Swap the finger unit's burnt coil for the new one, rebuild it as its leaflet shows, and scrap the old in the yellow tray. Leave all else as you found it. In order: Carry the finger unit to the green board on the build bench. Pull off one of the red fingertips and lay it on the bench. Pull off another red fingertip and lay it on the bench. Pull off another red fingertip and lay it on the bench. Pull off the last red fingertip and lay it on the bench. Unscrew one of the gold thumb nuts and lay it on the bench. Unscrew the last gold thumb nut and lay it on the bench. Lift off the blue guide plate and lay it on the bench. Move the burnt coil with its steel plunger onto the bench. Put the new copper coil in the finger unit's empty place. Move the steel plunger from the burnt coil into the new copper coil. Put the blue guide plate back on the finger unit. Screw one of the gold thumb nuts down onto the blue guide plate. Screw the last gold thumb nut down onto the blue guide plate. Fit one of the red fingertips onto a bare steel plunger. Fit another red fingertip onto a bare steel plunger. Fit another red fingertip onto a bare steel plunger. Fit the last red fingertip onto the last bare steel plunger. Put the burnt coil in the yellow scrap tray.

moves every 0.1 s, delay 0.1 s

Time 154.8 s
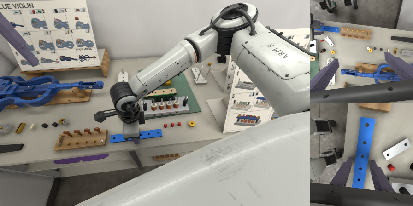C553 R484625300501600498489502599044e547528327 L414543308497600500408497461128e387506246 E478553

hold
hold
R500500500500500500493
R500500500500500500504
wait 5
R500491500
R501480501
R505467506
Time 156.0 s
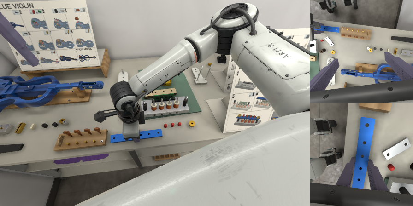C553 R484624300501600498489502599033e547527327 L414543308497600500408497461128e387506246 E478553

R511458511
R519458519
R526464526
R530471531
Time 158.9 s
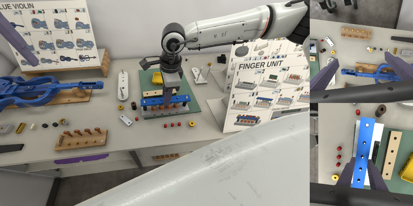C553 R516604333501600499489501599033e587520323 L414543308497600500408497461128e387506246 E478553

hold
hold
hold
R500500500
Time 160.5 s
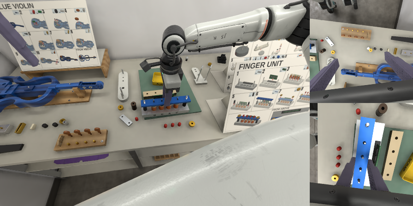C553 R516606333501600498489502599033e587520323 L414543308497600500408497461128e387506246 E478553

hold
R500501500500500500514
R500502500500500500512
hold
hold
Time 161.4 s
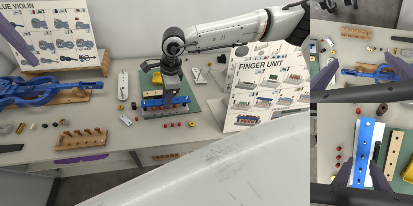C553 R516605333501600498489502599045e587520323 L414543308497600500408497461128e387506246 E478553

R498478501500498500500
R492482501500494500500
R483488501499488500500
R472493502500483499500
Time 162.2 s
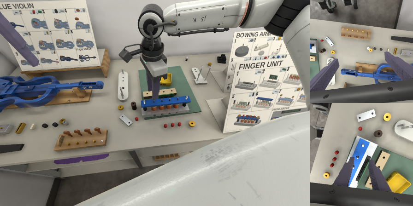C553 R499595335502600498459502591040e571516326 L414543308497600500408497461128e387506246 E478553

R448511504500483501500
R450514504501483501500
R452518504501482501500
R458521504501482501500
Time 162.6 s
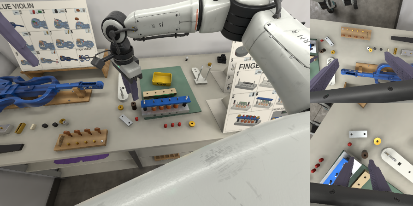C553 R477599337503600498437503577040e548520327 L414543308497600500408497461128e387506246 E478553

R466523504501483501500
R477526504501486501500
R488530503501491501500
R495530501501495501500
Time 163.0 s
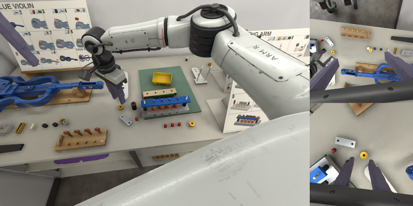C553 R462609338503600499419503559040e532528323 L414543308497600500408497461128e387506246 E478553

R498525500
R500516500
hold
R500501501
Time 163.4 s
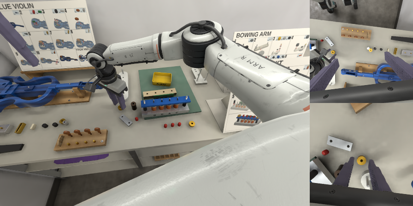C553 R461620338502600499417502555040e530534322 L414543308497600500408497461128e387506246 E478553

hold
hold
R500504500
R500510500
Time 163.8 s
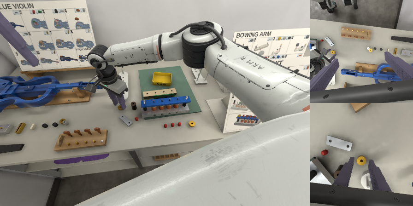C553 R461620339502600500417502555040e530534322 L414543308497600500408497461128e387506246 E478553

R500512501
R500510501
R500506500
hold
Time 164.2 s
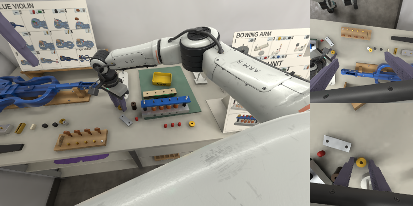C553 R461625339502600500417502555040e529537322 L414543308497600500408497461128e387506246 E478553

hold
R500500500500500500483
hold
hold
hold
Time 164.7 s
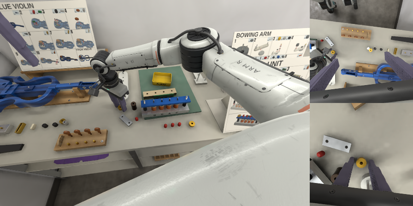C553 R461625339502600500417502555039e529537322 L414543308497600500408497461128e387506246 E478553

hold
hold
R500500499500500500495
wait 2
R500498500
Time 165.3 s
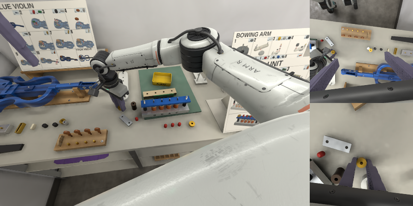C553 R461625339502600500417502555027e529537322 L414543308497600500408497461128e387506246 E478553

R500490500
R501480500
R509468499
R519459497
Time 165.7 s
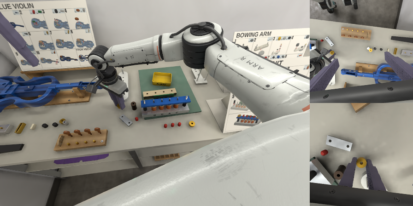C553 R461619338502600500417502555027e530534322 L414543308497600500408497461128e387506246 E478553

R528458494
R535462491
R542467490e543476506
R545471490e545478503
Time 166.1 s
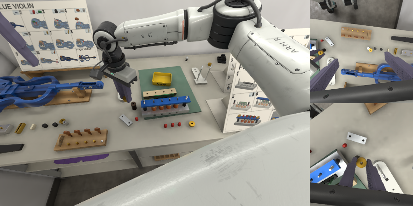C553 R474602336501600500417501555027e544524326 L414543308497600500408497461128e387506246 E478553

R544481490e543487501
R539492491e538493499
R524503494
R510511498
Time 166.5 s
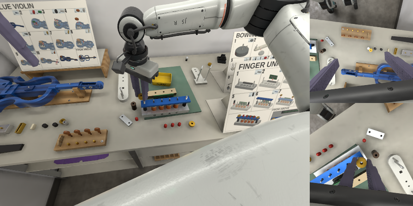C553 R492595332501600500417501555027e563517327 L414543308497600500408497461128e386506246 E478553

R503510499
hold
R500500500
hold
hold
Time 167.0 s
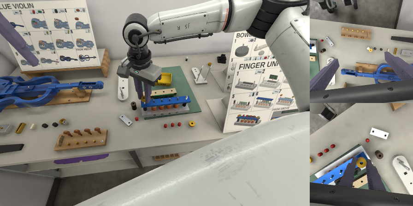C553 R493598331502600500417502555027e565518327 L414543308497600500408497461128e387506246 E478553

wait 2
R499501500
R499503501
R499504501
R500504500
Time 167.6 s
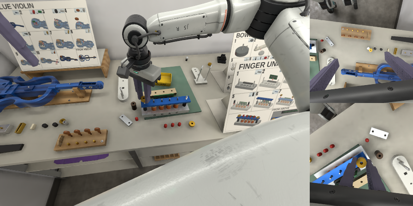C553 R493599332502600500417502555027e565518327 L414543308497600500408497461128e387506246 E478553

R500505500
R500505500
R500505500
R500505500
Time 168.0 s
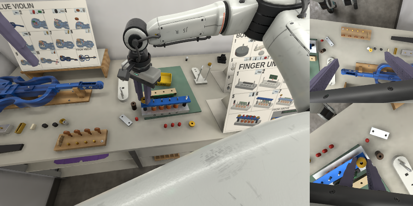C553 R493601332502600500417502555027e565519327 L414543308497600500408497461128e387506246 E478553

R500504500
R500503500
hold
hold
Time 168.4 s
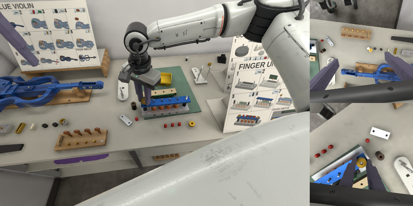C553 R493602332502600500417502555027e565520327 L414543308497600500408497461128e387506246 E478553

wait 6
R499500499500504500500
R499501499500523500500
R500501499500543500500
R500501499500552501500
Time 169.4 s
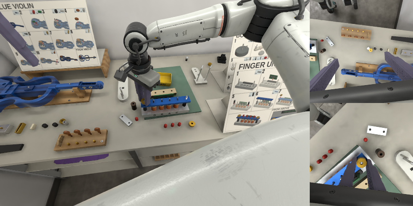C553 R493602331502600499432502573027e564520327 L414543308497600500408497461128e386506246 E478553

R499501500500554501500
R499501500500554500500e498494499
R499501500500554500500
R499501500500554500500
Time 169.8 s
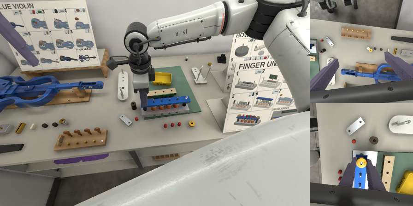C553 R492602329501600498507502600027e564519327 L414543308497600500408497461128e386506246 E478553

R499501500500554500500
R499501500500554501500
R499501500500554501500e499494499
R499501500500554500500
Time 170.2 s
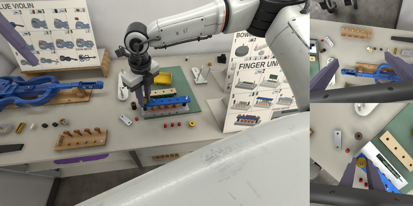C553 R491602329499600498578502563027e564517327 L414543308497600500408497461128e387506246 E478553

R499501501500554500500
R499501501500554500500
R500501501500554500500e497492498
R500501501500554500500
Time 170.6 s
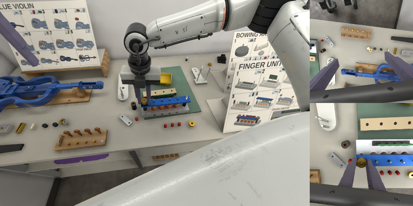C553 R489603330498600499599502486027e563515327 L414543308497600500408497461128e387506246 E478553

R500501501500554499500
R500501501500554500500
R500501501500550500500
R500501501500531499500
